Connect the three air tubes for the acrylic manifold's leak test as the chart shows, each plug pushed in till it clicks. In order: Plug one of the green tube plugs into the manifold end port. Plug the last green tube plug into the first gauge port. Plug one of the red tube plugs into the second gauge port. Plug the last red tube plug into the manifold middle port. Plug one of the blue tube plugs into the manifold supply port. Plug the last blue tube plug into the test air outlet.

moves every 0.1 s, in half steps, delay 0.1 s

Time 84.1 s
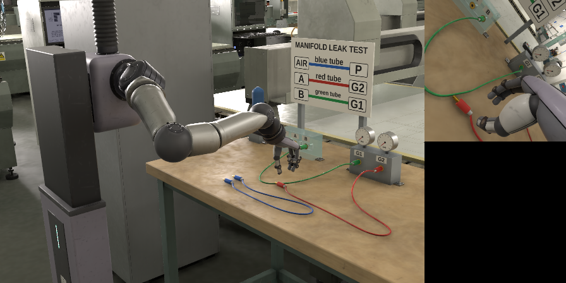C517 R547629599500600501584500554031t513518605i520561605m506561605r492534555e473587535

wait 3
R501498502
R501500504
hold
hold
R501498502
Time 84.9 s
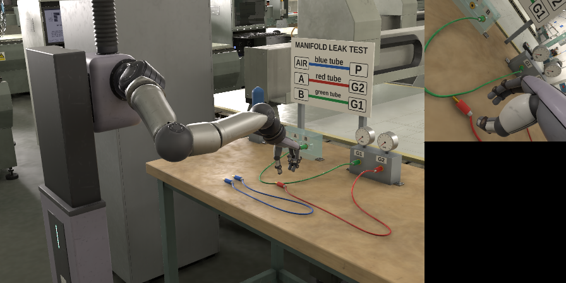C517 R547629599500600501584500554031t513518605i520561605m506561605r492534555e473587535

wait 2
R496520508
R494540515
R491554516500498500500
R492552513
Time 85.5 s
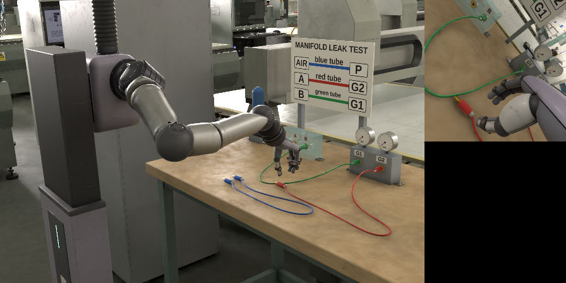C517 R547632600500600501584500554031t513518605i520561605m506561605r492534555e474587536

R492544509e506490500
R496534506e508484497
R497528503
R498524501
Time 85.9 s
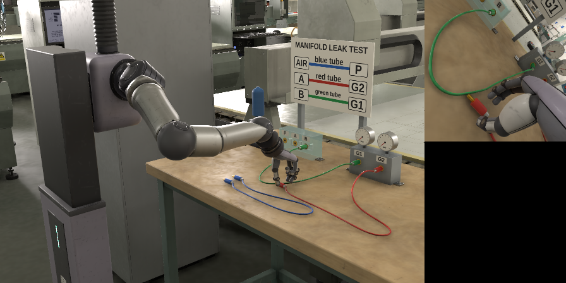C517 R546640602500600501584500555031t513518605i520561605m506561605r492534555e475586536

R500516500
hold
R500508500m499500500
hold
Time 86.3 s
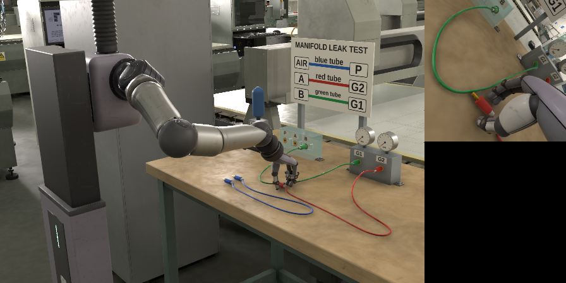C517 R546642602500600501583500555031t513518605i520561605m506561605r492534555e476585536

hold
Rt500506500i500495500m500495500
hold
Ri500495500m500495500
R500506500t500507500i500495500m500495500
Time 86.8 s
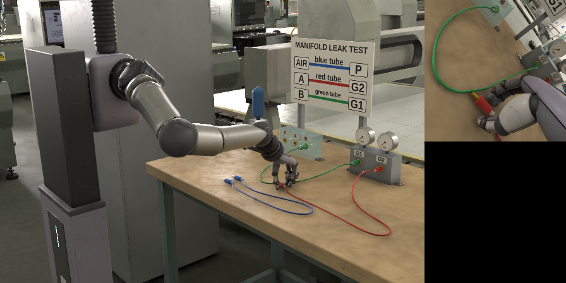C517 R545642602500600501583500555026t513519605i520557605m505557605r492534555e476585536

Ri500495500m500495500
R501504502t500508499i500495500m500495500
Rt500509499i500494500m500495500
R501504504t500510499i500494500m500495500
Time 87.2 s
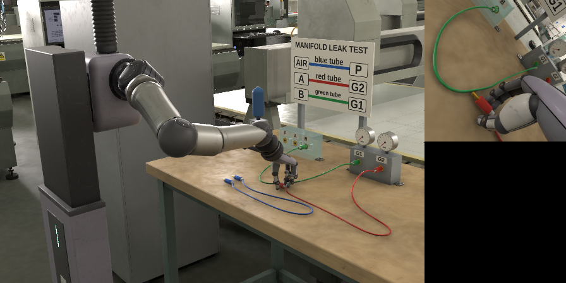C517 R545642602499600501583500555018t513521605i520551605m505551605r492534555e476585536

Ri500494500m500495500
R501502502i499495500m500495500
Rt500503499i499499499m500495500
R499502503t500508498i499496498m500498499
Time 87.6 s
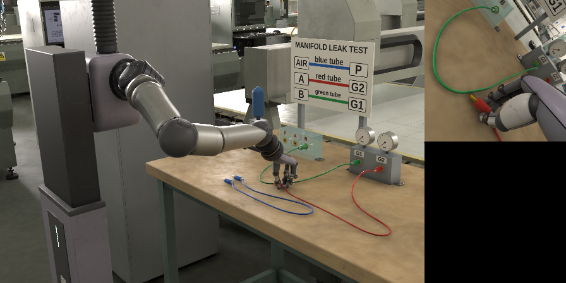C517 R545642602500600501583500555010t512524606i521547606m505546606r492534555e476585536

R499500503t501515495i498493497m500496497r500500499
R498496501t502522493i498490497m499494496r500500498
R498490501t503523492i498489496m499492495
R498482501t503521493r500500498
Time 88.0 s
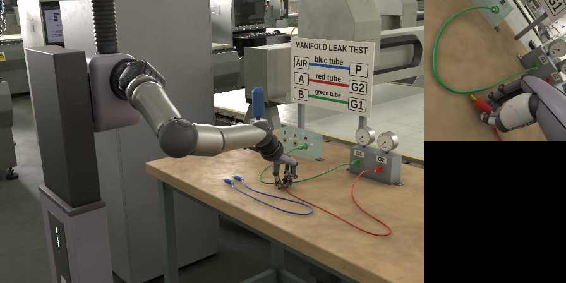C517 R545642602500600501584500555008t512526605i520547606m505546605r492534554e475585536

R498472501t503521492r500500498
R499460503r500500498
R499450504r500500498
R499444504
